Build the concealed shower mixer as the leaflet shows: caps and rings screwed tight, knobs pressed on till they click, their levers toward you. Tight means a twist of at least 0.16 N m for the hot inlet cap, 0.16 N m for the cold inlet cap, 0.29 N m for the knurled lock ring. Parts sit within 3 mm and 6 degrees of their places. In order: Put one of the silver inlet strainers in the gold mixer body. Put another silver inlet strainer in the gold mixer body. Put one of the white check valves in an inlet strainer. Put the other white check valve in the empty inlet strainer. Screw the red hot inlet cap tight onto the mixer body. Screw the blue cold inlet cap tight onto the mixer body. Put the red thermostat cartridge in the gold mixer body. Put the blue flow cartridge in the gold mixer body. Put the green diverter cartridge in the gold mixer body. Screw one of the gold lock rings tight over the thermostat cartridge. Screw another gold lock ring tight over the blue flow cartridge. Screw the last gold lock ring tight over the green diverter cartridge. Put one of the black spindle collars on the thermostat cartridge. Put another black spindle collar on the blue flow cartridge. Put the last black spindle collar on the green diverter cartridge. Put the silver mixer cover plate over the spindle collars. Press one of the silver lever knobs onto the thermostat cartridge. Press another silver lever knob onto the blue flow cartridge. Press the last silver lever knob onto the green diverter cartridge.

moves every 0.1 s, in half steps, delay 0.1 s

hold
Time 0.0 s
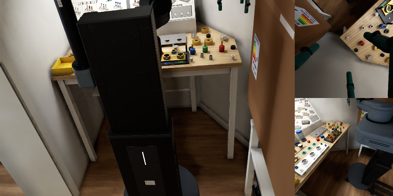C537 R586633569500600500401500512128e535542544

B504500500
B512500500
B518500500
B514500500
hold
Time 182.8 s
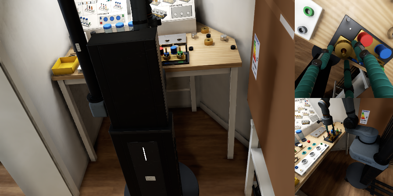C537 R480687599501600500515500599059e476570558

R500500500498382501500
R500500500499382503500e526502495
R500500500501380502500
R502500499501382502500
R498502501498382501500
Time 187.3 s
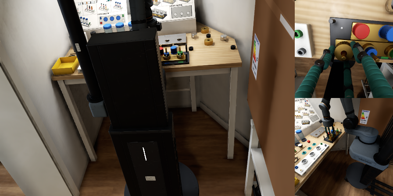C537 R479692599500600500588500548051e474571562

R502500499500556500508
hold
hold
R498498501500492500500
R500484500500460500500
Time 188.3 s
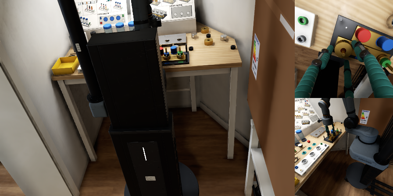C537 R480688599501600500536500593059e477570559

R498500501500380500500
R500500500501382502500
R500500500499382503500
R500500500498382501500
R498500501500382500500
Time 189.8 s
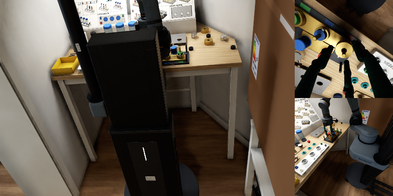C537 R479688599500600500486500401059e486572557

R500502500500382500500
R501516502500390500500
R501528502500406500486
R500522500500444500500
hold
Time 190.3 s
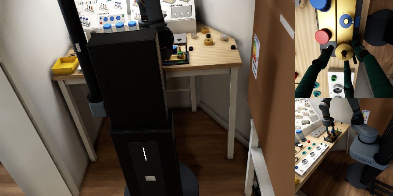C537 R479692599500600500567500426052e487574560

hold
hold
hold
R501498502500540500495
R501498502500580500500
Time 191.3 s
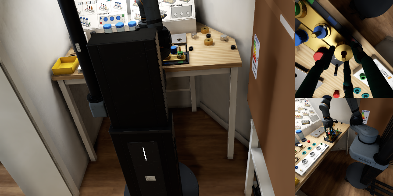C537 R479692599500600500460500409049e485573561

R500498500500620500500
R500498500500620500500
R502498499500620500500
R502498499500618500500
R502498499500618500500
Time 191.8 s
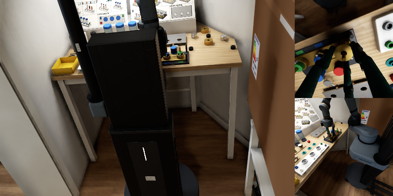C537 R479692599500600500400500508049e483573561

R502498499500620500500e496498501
R502498499500620500500
R502498499500618500500
R500498500500618500500
R502498499500620500500
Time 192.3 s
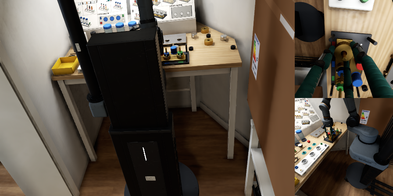C537 R479692599500600500453500588049e481572562

R502498499500620500500
R502498499500620500500
R502498499500620500500
R502498499500618500500
R502498499500616500500
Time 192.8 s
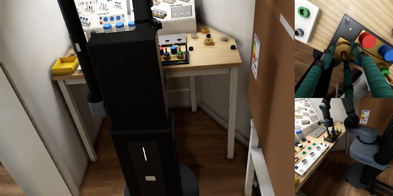C537 R479692599500600500560500580049e476571562

R502498499500608500500
R502498499500592500514
R502498499500556500510
hold
hold
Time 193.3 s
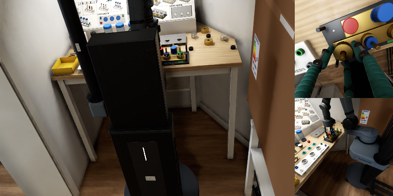C537 R480692598500600500597500526059e474571563

R498498501498494501500
R498484501500474500500e508496487
R498470501500450500500e510492472
R500476500500418500500
R500492500500394500500
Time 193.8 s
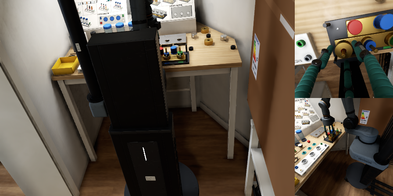C537 R480687599500600500580500560059e475570559

R500502500500384500500
R500502500498380501500
R500500500498382501500
R500500500500382500500
R500500500501382502500
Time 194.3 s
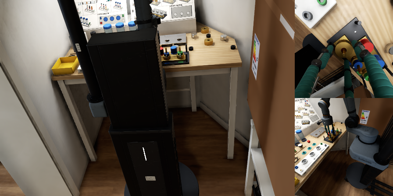C537 R479688599501600500482500598059e479571558

R502500499499382503500
R502500499498382501500
R500502500500380500500
R500500500500382500500
R500498500500382500500
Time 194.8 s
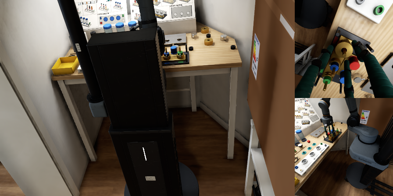C537 R479688599501600500404501527059e483571558

R500500500498382501500
R500500500498382501500
R500500500501382502500
R500500500501382502500
R500500500500382500500
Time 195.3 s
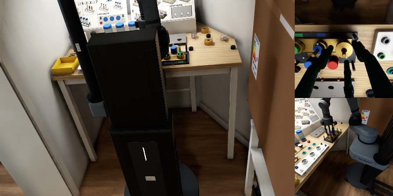C537 R479688599500600501433500425059e486572557

R500500500500382500500
R501500502500382500500
R500500500500382500500
R500500500500382500500
R500502500500386500500
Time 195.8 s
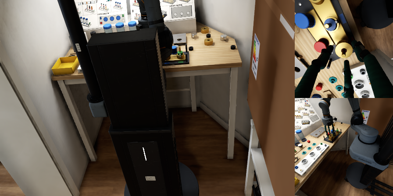C537 R479688599500600500538501407059e488573557

R500516500499406498500
R500530500500432500485
R500524500500464500500
hold
hold
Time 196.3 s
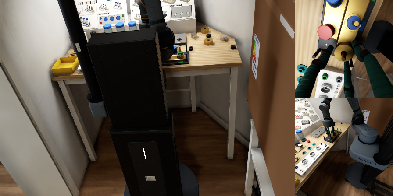C537 R480692599500600500580500440059e488575560

hold
R501500502
hold
hold
hold
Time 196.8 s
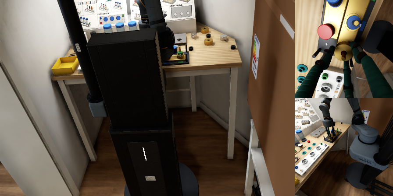C537 R479692599500600500579500439049e488575560

R503500501500540500500
R503500501500584500500
R503500501500606500500
R501500502500616500500
R500500500500620500500
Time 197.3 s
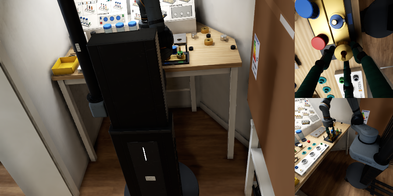C537 R479692599500600500519500402049e487574560

R500500500500620500500
R502500499500620500500
R502500499500618500500
R503500501500618500500
R503500501500620500500e500500500
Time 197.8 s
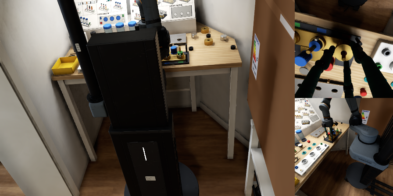C537 R479692599500600500420500440049e485573561

R503500501500620500500
R503500501500618500500
R502500499500618500500
R502500499500620500500
R502500499500620500500
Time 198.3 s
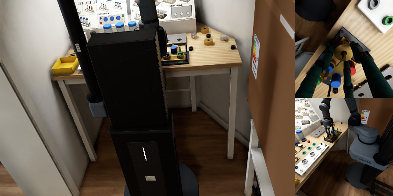C537 R479692599500600500411500547049e483573561

R503500501500620500500
R503500501500618500500
R503498501500618500500
R503498501500620500500
R503498501500620500500
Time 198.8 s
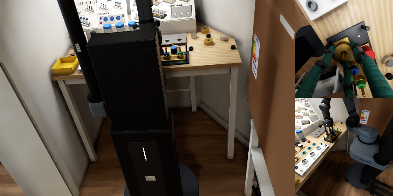C537 R479692599500600500515500599049e480572562

R503498501500620500500
R503500501500616500500
R501500502500610500500
R501500502500596500500
R501500502500558500500
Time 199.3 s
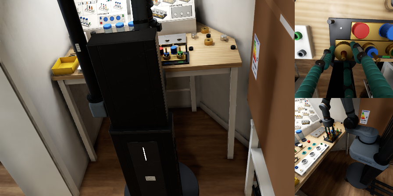C537 R479692599500600500588500548049e476572563

hold
hold
hold
R503500501500502500515
R501500502500502500513
hold
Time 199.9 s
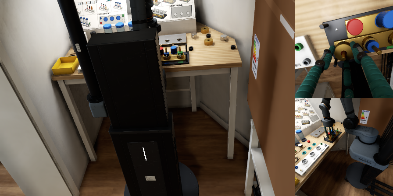C537 R480692599500600500592500540051e475572563

hold
hold
hold
R502494499
R502482499
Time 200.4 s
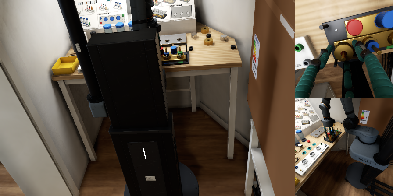C537 R480692599500600500592500539062e475572562

R500466500
R501446502500498500500e504488459
R514442507500488500500
R533452514500470500500
R556470523498446501506
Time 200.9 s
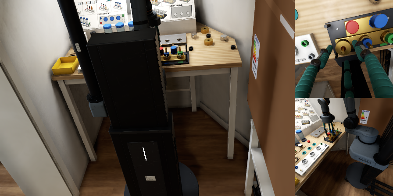C537 R482680600500600501589500545062e477569554

R578486530498424501500
R594498536500412500500
R602500538500408500500
R601500536500406500500
R596500537502406499500
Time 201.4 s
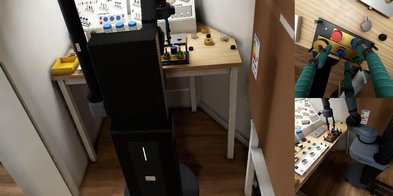C537 R505677609500600499534501594068e494573562

R598500538503406501500
R600500539503406501500
R602500538502406499500
R602500538502406499500
R600500539502406499500
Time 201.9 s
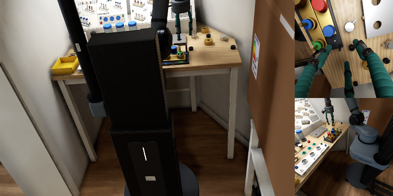C537 R531677620500600499449501586068e511583571

R599502540502406499500
R596502537502408499500
R593500535502412499500
R584506533502422499500
R569522528502436499500
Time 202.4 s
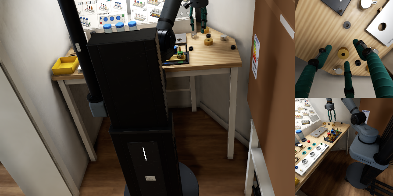C537 R557677629500600499402500519068e527602581

R547540524502454499500
R523554513502476499500
R509554506
R502540503
R499524503
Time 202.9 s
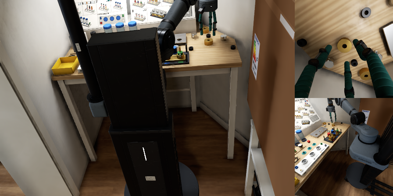C537 R565689633499600499400499490068e532614585

R499510503
R501500502502500499500
hold
hold
R499512503
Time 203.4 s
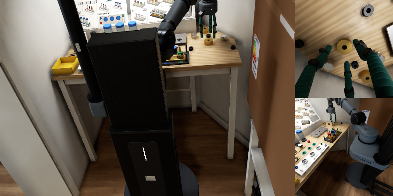C537 R566691633500600500400500491068e532613585

R498524504
R497536502
R498542501
R501534502
R501518502
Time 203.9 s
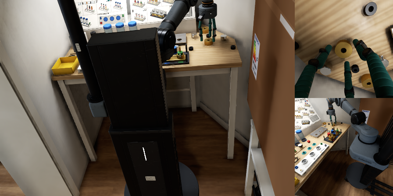C537 R565700634500600500400500491068e533616586

R500506500
R500502500
hold
R500500500500500500476
R502500499
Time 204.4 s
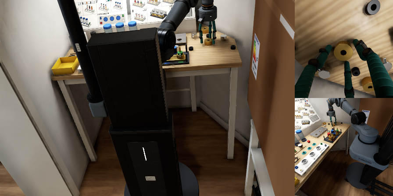C537 R565701634500600500400500491068e533616586

hold
hold
hold
hold
hold
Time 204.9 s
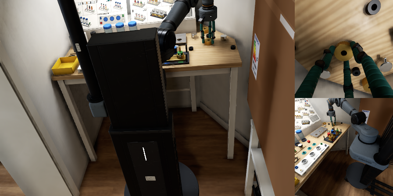C537 R565701634500600500400500491049e533616586

hold
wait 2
R500488500
R500474500
R500452500
R500432500
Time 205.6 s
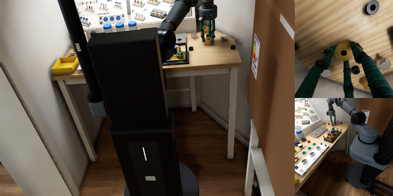C537 R565697634500600500400500491049e532614585

R498422501
R493424500500498500500
R483430492498488501500
R468440481498474501500
R451462473500458500500e475422459
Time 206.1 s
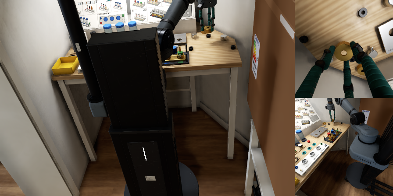C537 R563678633500600500401500484049e529606583

R435484464500444500500
R422494455498434501500
R409498450498426501500
R402500447498420501500
R402500443497418502500
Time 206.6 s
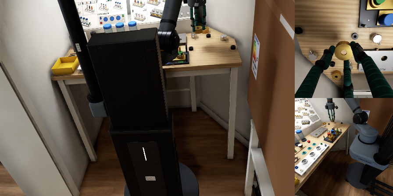C537 R543674622501600501427502431049e518585567

R403500444497416502500
R402500447497416502500
R404500449497418502500
R404500449497418502500
R406504449498420501500
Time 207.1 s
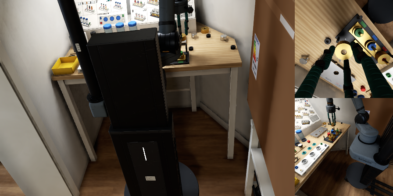C537 R517674607501600501497501400049e506575552

R412508450498426501500
R430518460497440502500
R455530475497460502500
R478534488498480501500
R492528496
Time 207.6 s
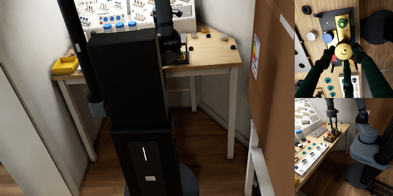C537 R499679597500600500550500413049e500573548

R499516498
R502506499
hold
hold
R500500500
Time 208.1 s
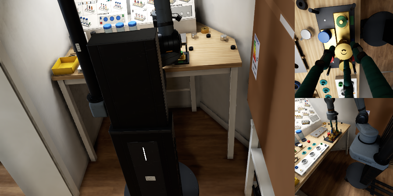C537 R499682596500600500551500414049e500573549

R500504500
R498510501
R498518501
R498526501
R499526498
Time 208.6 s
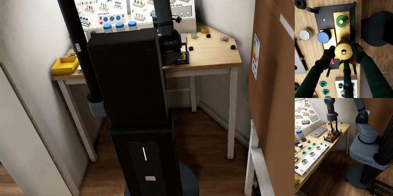C537 R499687597500600500551500414049e500574551

R499520498
R499512498
R498506501
R498506501
hold
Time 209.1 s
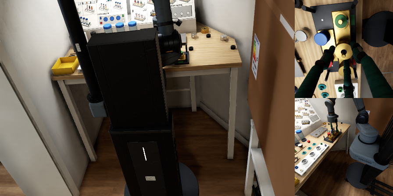C537 R499689596500600500551500414049e500575553

hold
R498506501500536500500e503506498
R498506501500576500500
R500506500500602500500
R500506500500614500500
R500506500501620502500
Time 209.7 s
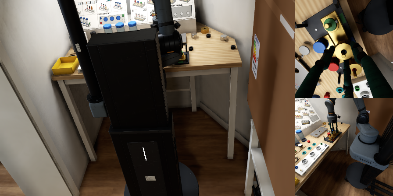C537 R499689596501600500484500401049e500575553

R500506500501620502500
R501506502498620501500
R501506502498620501500
R501506502500622500500
R503506501501622502500
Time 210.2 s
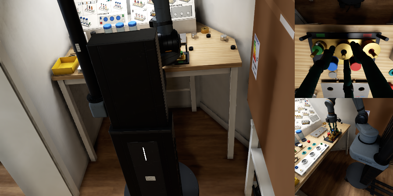C537 R499689596500600500408500461049e499575554

R503506501501620502500
R502504499500620500500
R502504499500620500500
R502504499500620500500e501502502
R502506499500620500500
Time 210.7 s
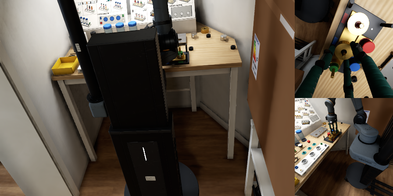C537 R499689596500600500425500566049e498574554

R502506499500622500500
R502506499500622500500
R502506499500620500500
R501506497500620500500
R499506498500620500500
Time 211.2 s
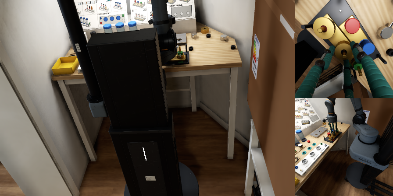C537 R499689596500600500527500596049e497573555

R499506498500620500500
R499506498500620500500
R499504498500610500500
R499506498498592501514
R499506498498554501509
